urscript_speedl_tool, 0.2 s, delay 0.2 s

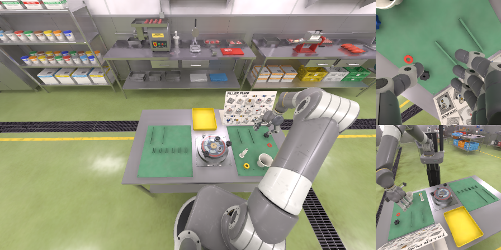R 548 744 522, -1 100 -1, -71 0 70, 52, tips 0 -39 175, 30 36 178, 0 37 178, -30 37 178. Base. Camera 911, 0 80 60, 100 0 0

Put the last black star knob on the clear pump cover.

speedl(in_tool([-0.152, -0.087, 0.082, 0.00, -0.02, -0.28]), a=5)
rq_move(167)
set_thumb([0.000, 0.000, 0.000])
set_index([0.000, 0.000, 0.000])
set_middle([0.000, 0.000, 0.000])
set_ring([0.000, 0.000, 0.000])
set_base([0.000, 0.000, 0.00])
